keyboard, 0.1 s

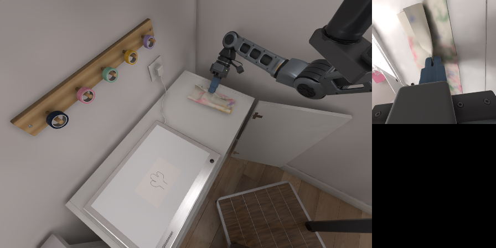R 103 617 564, -38 75 -55, 46 66 59, 2. Camera 1446, -3 85 52, 100 4 0

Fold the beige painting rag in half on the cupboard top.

> z20
